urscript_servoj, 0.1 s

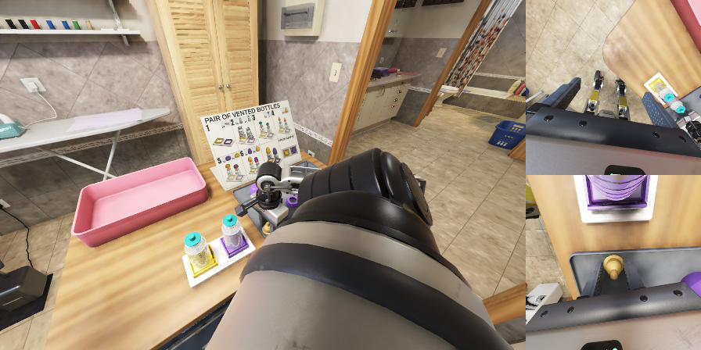R joints -44 52 26 132 -125 91 129, 218 -384 21, 0 0 -100, 94 -34 0, 35. L joints 113 22 -91 97 112 -94 76, 401 43 304, 0 0 -100, 0 -100 0, 110. Torso joints 481. Base. Head -63 39. Camera 79 -77 506, 36 -70 -62, -89 -45 0
servoj([-0.7655, 0.9021, 0.4585, 2.3048, -2.1898, 1.5956, 2.2439]) # right
rq_move(175) # right
servoj([1.9670, 0.3872, -1.5964, 1.6959, 1.9499, -1.6466, 1.3201]) # left
rq_move(0) # left
set_torso([0.481])
set_base([0.000, 0.000, 0.0000])
set_head([-1.0989, 0.6741])

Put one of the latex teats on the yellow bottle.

rq_move(222) # right
set_base([0.000, 0.000, 0.0003])
